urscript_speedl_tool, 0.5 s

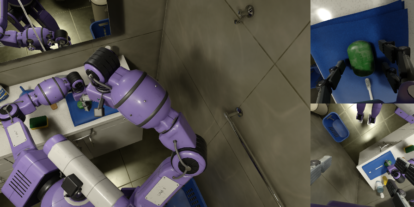R -98 732 360, 0 100 0, -93 0 38, 128. L -346 1318 694, 0 100 0, -39 0 92, 84. Camera 1368, 6 88 47, 100 -7 0

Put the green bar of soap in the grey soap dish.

speedl(in_tool([0.000, 0.000, 0.000, 0.00, 0.00, 0.00]), a=5) # right
rq_move(0) # right
speedl(in_tool([0.000, 0.001, 0.004, 0.01, 0.00, 0.00]), a=5) # left
rq_move(160) # left
